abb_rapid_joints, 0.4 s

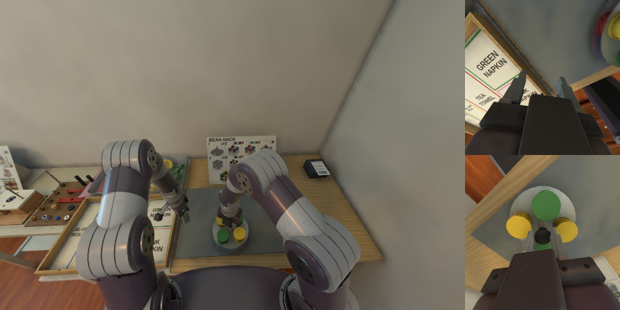R joints -33 24 37 99 0 20 -124, 348 1 131, 0 0 -100, 38 92 0, 31. L joints 6 27 29 107 0 17 -49, 393 226 132, 0 0 -100, -69 -73 0, 64. Torso joints 803. Base. Camera 25 0 864, 72 -2 -69, -3 -100 0
T_ROB_R: MoveAbsJ [-33.3,23.8,37.4,99.2,0.0,19.7,-124.1], vmax, fine, tool0;
T_ROB_R: g_MoveTo 31.1;
T_ROB_L: MoveAbsJ [6.1,27.2,29.4,107.0,-0.3,16.5,-49.3], vmax, fine, tool0;
T_ROB_L: g_MoveTo 63.8;
Set_torso [803.4];
Set_base [0.0,0.0,0.0];

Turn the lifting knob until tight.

T_ROB_R: MoveAbsJ [-33.1,24.4,37.6,98.8,0.3,19.2,-84.6], vmax, fine, tool0;
T_ROB_R: g_MoveTo 21.1;
T_ROB_L: MoveAbsJ [6.1,27.2,29.4,107.0,-0.3,16.6,-49.2], vmax, fine, tool0;
Set_base [0.1,0.0,0.0];
